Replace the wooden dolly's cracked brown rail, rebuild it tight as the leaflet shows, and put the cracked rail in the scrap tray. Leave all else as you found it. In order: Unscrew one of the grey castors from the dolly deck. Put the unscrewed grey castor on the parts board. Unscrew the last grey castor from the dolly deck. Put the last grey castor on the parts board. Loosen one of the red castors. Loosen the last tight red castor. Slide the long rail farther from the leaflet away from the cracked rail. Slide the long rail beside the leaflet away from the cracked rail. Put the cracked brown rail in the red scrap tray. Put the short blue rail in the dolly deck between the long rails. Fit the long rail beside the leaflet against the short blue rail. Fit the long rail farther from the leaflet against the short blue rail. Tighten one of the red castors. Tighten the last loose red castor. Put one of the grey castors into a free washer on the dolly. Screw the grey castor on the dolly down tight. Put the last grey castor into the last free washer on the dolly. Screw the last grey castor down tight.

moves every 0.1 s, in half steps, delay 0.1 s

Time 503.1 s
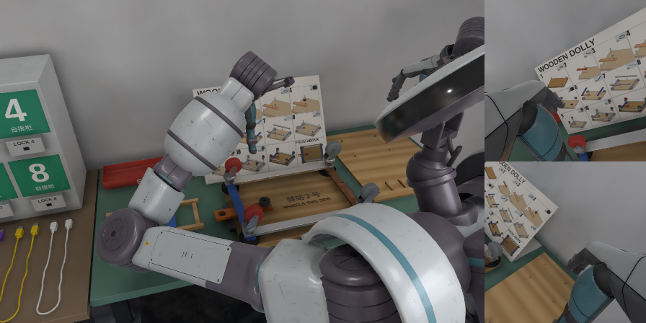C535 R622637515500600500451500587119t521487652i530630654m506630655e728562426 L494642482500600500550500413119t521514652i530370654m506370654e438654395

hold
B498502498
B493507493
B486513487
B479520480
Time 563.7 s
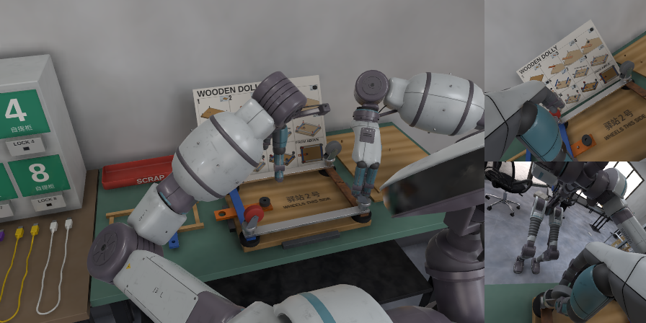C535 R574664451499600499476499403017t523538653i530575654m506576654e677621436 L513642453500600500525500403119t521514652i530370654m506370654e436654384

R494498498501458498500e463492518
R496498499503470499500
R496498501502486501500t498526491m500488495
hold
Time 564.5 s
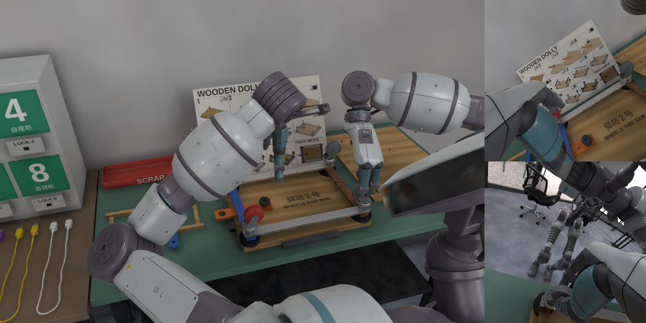C535 R574664451500600500497500400018t523538653i530576654m506576654e671621439 L513642453500600500525500403119t521514652i530370654m506370654e436654384

Rt499500500i499500500m500500501
Rt500499500i500501500m500501500
hold
Rt500499500i500501500m500501499
Rm500502500
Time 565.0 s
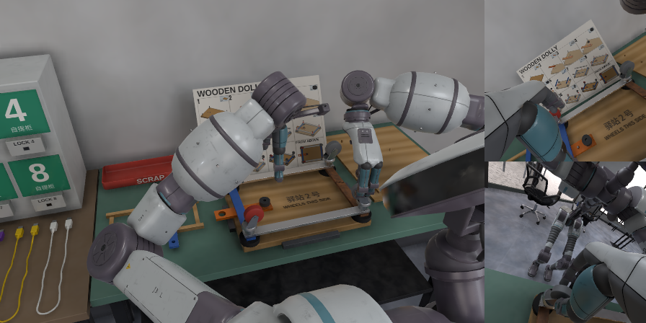C535 R574663451500600500497500400022t523536653i530578654m506578654e671620439 L513642453500600500525500403119t521514652i530370654m506370654e436654384

Rt499495500i500505500m500506500
Rt498491500i500510500m500510500
Rt498489500i500516500m500512500
Rt499489500i500514500m500512500
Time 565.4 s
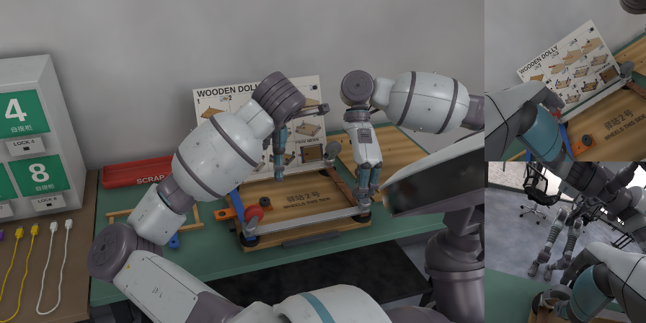C535 R574663451500600500497500400039t522528653i530588654m506587654e671620439 L513642453500600500525500403119t521514652i530370654m506370654e436654384

Rt500490500i500511500m500511500
Rt500489500i500509500m500511500
Rm500508500
hold
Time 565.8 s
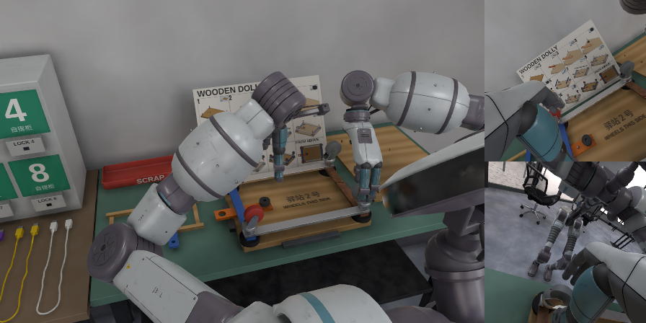C535 R574663451500600500497500400062t522517653i530600654m506599655e671620439 L513642453500600500525500403119t521514652i530370654m506370654e436654384

hold
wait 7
R497502501
R496504501
R496504501500528500500
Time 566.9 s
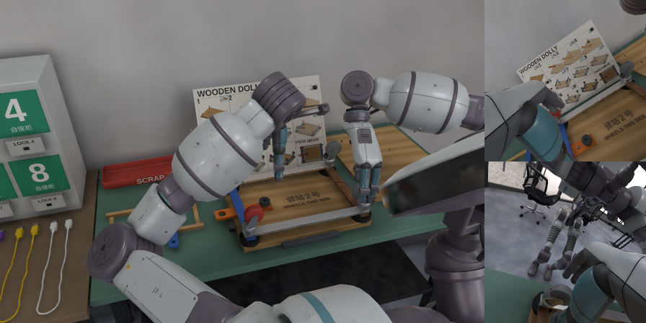C535 R573664451500600500497500400067t521514653i530602654m506602654e671621439 L513642453500600500525500403119t521514652i530370654m506370654e436654384

R496502501500570500500e554500473
R501500503500600500500
R504498501501610503500e599494443
R504500499501612503500
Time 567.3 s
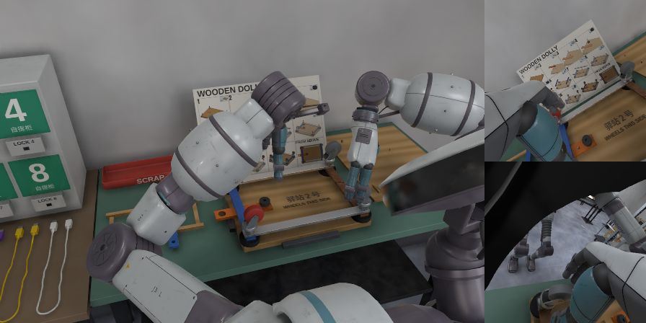C535 R573664451502600500450501414068t521514653i530602654m506602654e679621435 L513642454500600500525500403119t521514652i530370654m506370654e436654384

R502498501501612504500e599488430
R500500500501606504500
R502498501501598504500
R503498499501590504500e558480447
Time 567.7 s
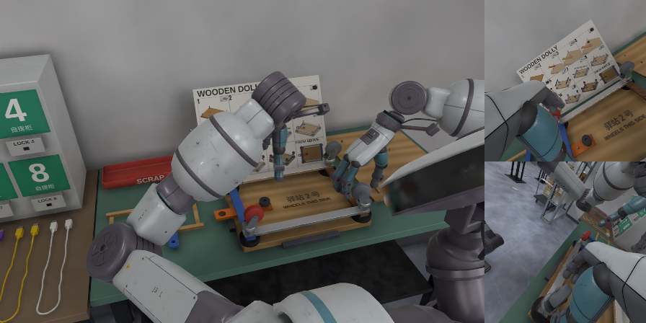C535 R573664451502600499402502480068t521514653i530602654m506602654e701618420 L513642453500600500525500403119t521514652i530370654m506370654e436654384

R500498500501584504500
R501498498503580503500
R501500498503578503500
R500498500501576503500
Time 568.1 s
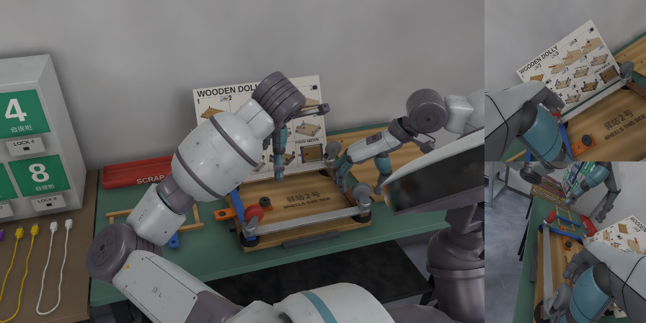C535 R573664451501600499407501537068t521514653i530602654m506602654e707614413 L513642453500600500525500403119t521514652i530370654m506370654e436653384

R500498500502576501500
R500498500503578499500
R498498499503584499500
R498498499502588501500e449482543
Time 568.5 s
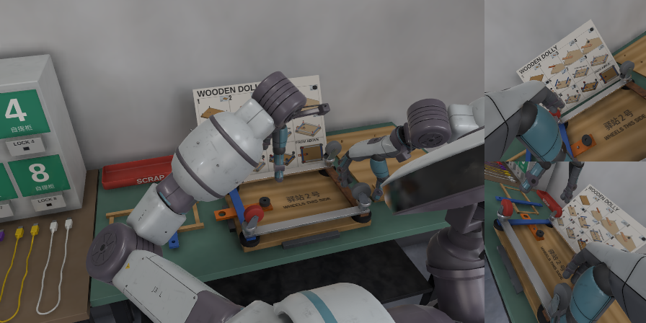C535 R573664451500600499440501580068t521514653i530602654m506602654e704613416 L513642453500600500525500403119t521514652i530370654m506370654e436653384

R497500501503594499500
R499500502503600499500e408470568
R497498501503576497500
R497498501503538497500
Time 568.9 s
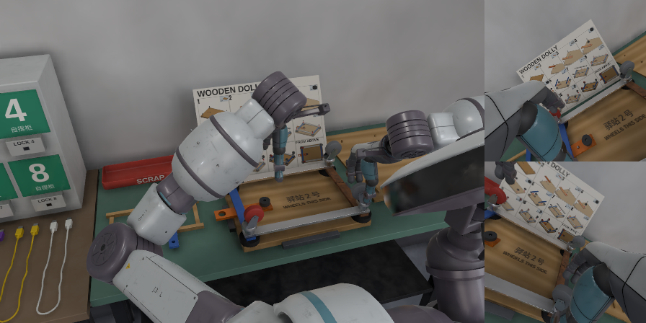C535 R573664451498600499498501600068t521514653i530602654m506602654e690608427 L513642454500600500525500403119t521514652i530370654m506370654e436654384

hold
hold
hold
R500500500
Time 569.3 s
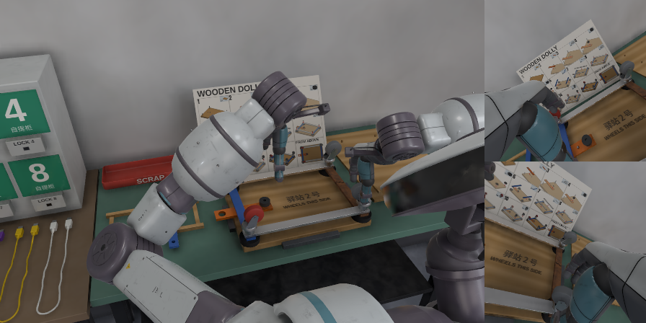C535 R573664451499600500503500600068t521514653i530602654m506602654e688608428 L513642453500600500525500403119t521514652i530370654m506370654e436654384

Rt500505500i500497500m500498500
Rt500507500i500495500m500495500
Rt500507500i500495500
Ri500495500m500495500
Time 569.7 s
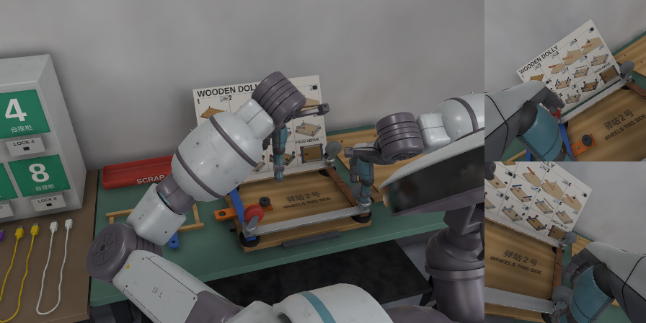C535 R573664451500600500503500600060t522519653i530599654m506599655e688608428 L513642453500600500525500403119t521514652i530370654m506370654e436654384

Rt500503500i500495500m500495500
Rt500503500i500495500m500495500
Rt500503500i500495500m500495500
Rt500504500i500496500m500495500
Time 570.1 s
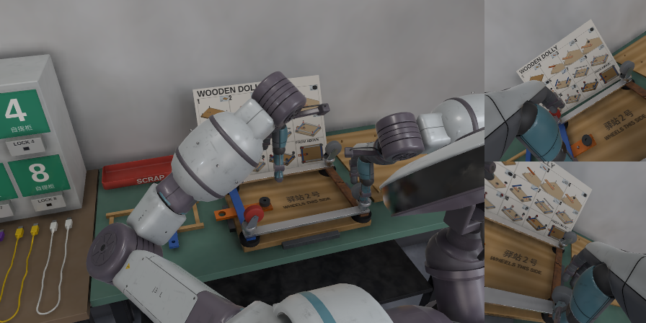C535 R573664451500600500503500600050t522523653i530593654m506593654e688608428 L513642453500600500525500403119t521514652i530370654m506370654e436654384

Rt500504500i500496500m500495500
Rt500504500i500496500m500495500
Rt500504500i500496500m500495500
Rt500504500i500496500m500495500
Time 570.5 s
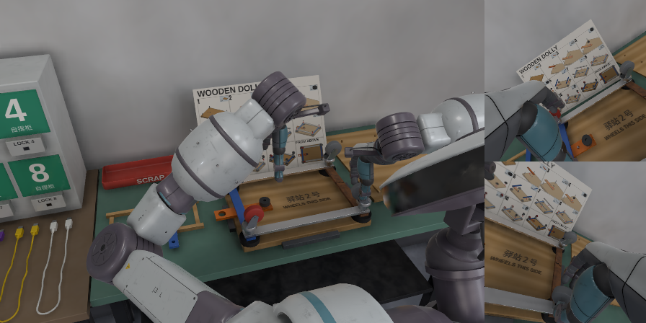C535 R573664451500600500503500600039t522528653i530587654m506586654e688608428 L513642453500600500525500403119t521514652i530370654m506370654e436654384

Rt500505500i500496500m500495500
Rt499505500i500496500m500495500
Rt499505500i500496500m500495500
Rt500505500i500496500m500495500
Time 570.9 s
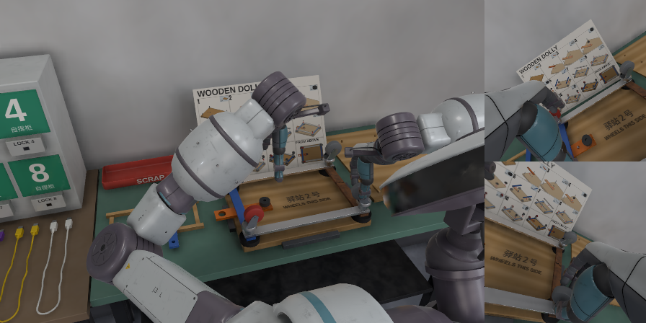C535 R573664451500600500503500600028t521533654i530582654m506580655e688608428 L513642453500600500525500403119t521514652i530370654m506370654e436654384

Rt500500499i500496500m500495500
Rt500499500i500496500m500495500
Ri500496500m500500499
Ri500496500m500501499
Ri500495500
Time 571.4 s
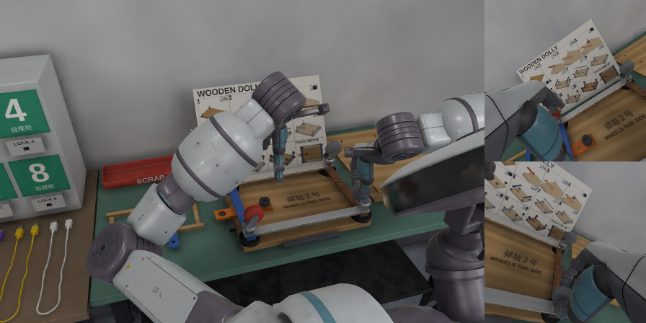C535 R573664451500600500503500600025t521532654i530578654m506576655e688608428 L513642454500600500525500403119t521514652i530370654m506370654e436654384

Rt500504499i500499500m500499500
Rt501514497i500494498m500496499
R501500498500494500500t501513497
R501500498500480500500t501513497i500493497m500496499
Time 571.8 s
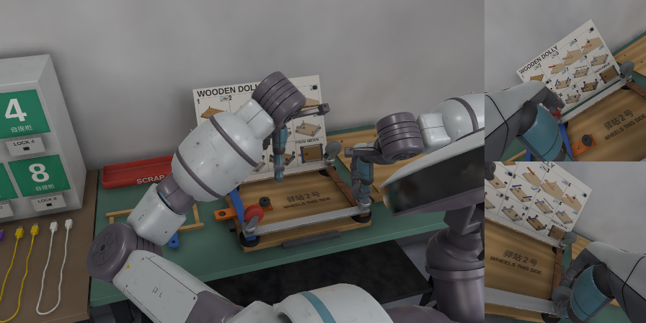C535 R573664451500600500502500600021t521535653i530575654m506576654e688608428 L513642453500600500525500403119t521514652i530370654m506370654e436654384

R501500496500468500500i500493498m500496499
R501500496500462500500t501513497i500492498m500495499
R501498496500460500500t500514497e541506471
R501498496497458501500t500515496i499491497m501495498
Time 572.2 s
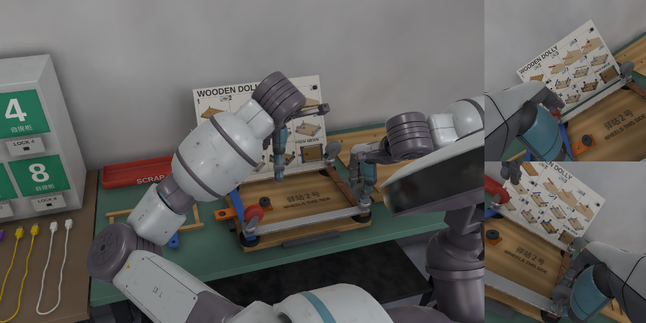C535 R573664450501600501477499597020t522535653i530575654m505575654e695610423 L513642453500600500525500403119t521514652i530370654m506370654e436654384

R502500494497458501500t500516496i499491497
R503500497499460502500t500517496i499490497
R503500497499460502500t500518495i500490496m500495498
R503500497499460502500i500489496
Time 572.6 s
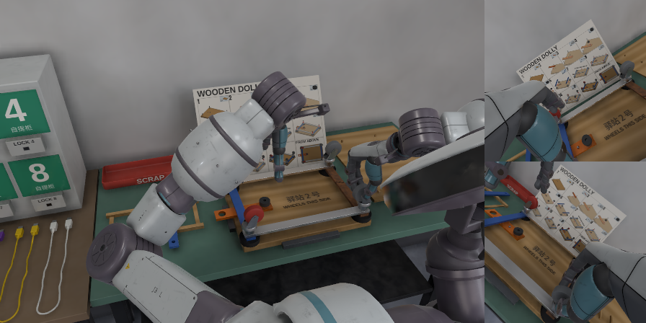C535 R573664449500600501450500587019t522535653i529575654m506575654e702612418 L513642453500600500525500403119t521514652i530370654m506370654e436654384

R503500497497460501500t500519494i500488496e529504473 Le499500502
R503500497497460501500
R503500497499460502500t500521494i500487496m501494498
R504500499499458502500
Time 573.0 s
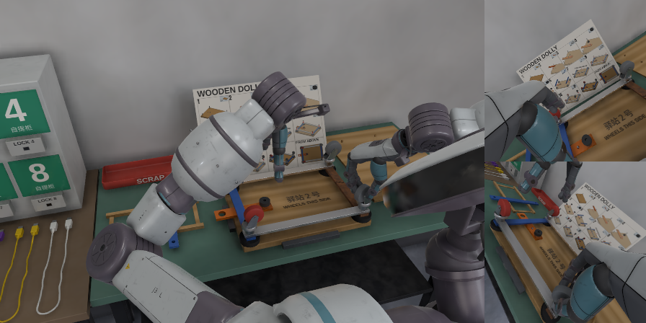C535 R573664448500600500428500570019t522536653i530575654m506575654e707613413 L513642453500600500525500403119t521514652i530370654m506370654e436654384

R504500499498458499500t500523493i499486495m501493497
R503500499498460499500
R504500501498460499500t500525492i499485494
R504500499499460502500e506502494
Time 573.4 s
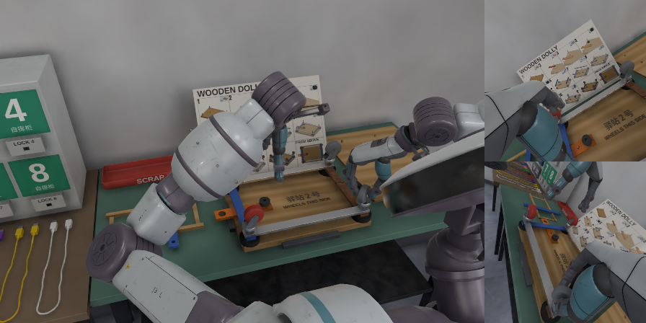C535 R574664448500600500413500549019t522536653i530574654m506575654e709615412 L513642453500600500525500403119t521514652i530370654m506370654e436654384

R506500502499460502500t500526491i500484494m500493497
R506500502498460499500t500528491
R506500502498458499500
R506500502498458499500
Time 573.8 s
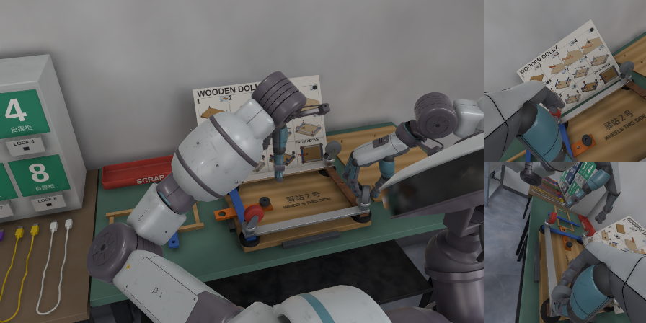C535 R575664447500600500403500523018t522536653i531574654m506574653e710616411 L513642453500600500525500403119t521514652i530370654m506370654e436654384

R505500504498460499500
R505500504498460499500e485504516
R505500504500460500500
R505498504501460498500
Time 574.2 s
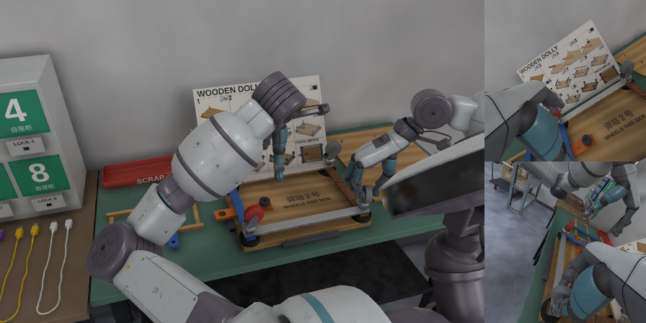C535 R576664447499600500400499495018t522536653i531574654m506574653e708618413 L513642453500600500525500403119t521514652i530370654m506370654e436654385

R505498506499460497500
R503498505499458497500e473502525
R503498505498458499500
R503498505500460500500
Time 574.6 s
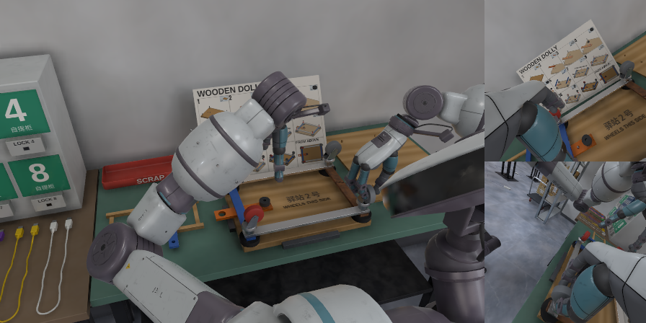C535 R577664447499600500406500466018t522536653i531575654m506575653e704619416 L513642453500600500525500403119t521514652i530370654m506370654e436654384

R503498505501460498500
R502498507501460498500e466498529
R502498507499460497500
R502498507499458497500
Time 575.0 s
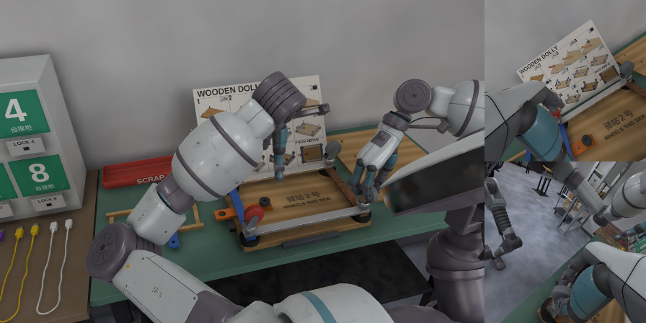C535 R579664447499600500419499442018t522537653i531575654m506575653e699620421 L513642453500600500525500403119t521514652i530370654m506370654e436653384

R502498507501458498500
R500498506501460498500
R500498506501460498500e460494527
R498498506501460498500
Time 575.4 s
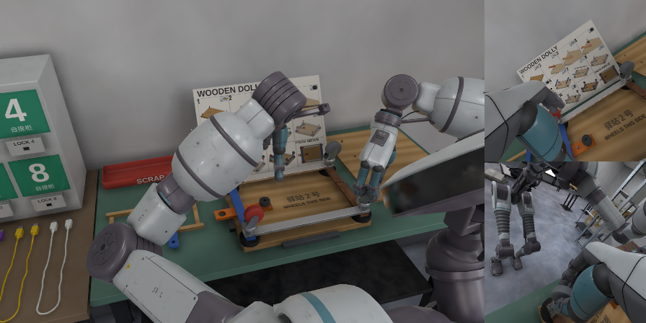C535 R579664448499600499439499421018t522537653i531575654m506575653e693621426 L513642453500600500525500403119t521514652i530370654m506370654e436654384

R498498506501460498500
R500498506501460498500
R500498508501458498500i498483494m501491497
R498498506501458498500e461494524
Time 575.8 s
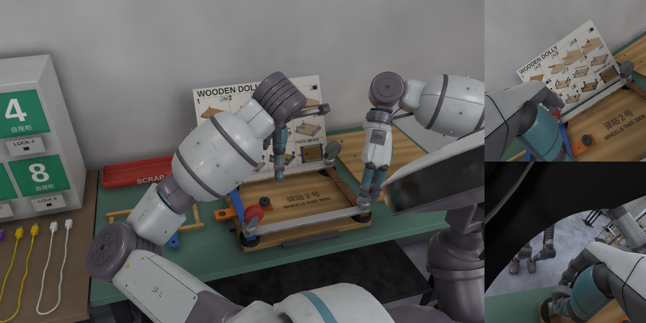C535 R580664449499600499467499406018t522537653i531575654m506576654e684622432 L513642453500600500525500403119t521514652i530370654m506370654e436653384

R498498506503458499500
R498498506503460499500
R496498505501464498500
R496500505501478496500
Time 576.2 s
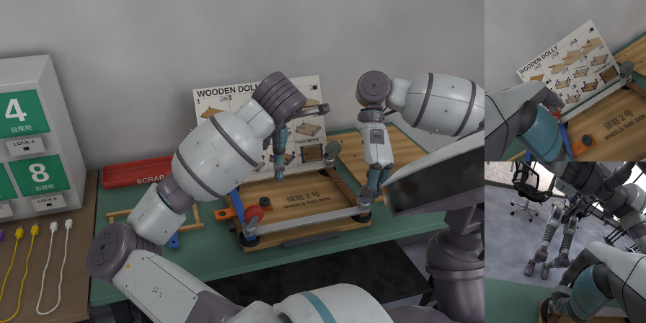C535 R580664450499600499491499400018t521537653i530575654m506575654e679621435 L513642453500600500525500403119t521514652i530370654m506370654e436654384

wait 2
Rt500517495i500489496m500494498
Rt500504499i500497499m500499499
Rt500499500i500501500m500501500
R497500501502500501500
